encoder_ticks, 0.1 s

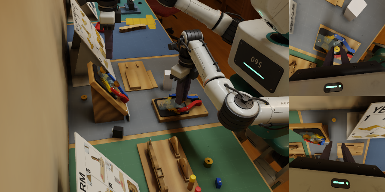R joints 118 33 -100 56 -74 107 -139, 562 -305 204, 0 0 -100, -31 -95 0, 40. L joints 90 -10 -79 88 90 -101 32, 330 -124 54, 0 0 -100, -91 -41 0, 23. Torso joints 205. Base. Camera 780 531 700, -31 -71 -64, -93 37 5
3387,2429,905,2680,1207,3264,463,40,3077,1939,1153,3054,3075,897,2417,23,205,0,0,2048

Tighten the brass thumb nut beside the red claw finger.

3387,2429,905,2680,1207,3264,463,40,3076,1939,1153,3054,3075,896,2447,0,205,0,0,2048
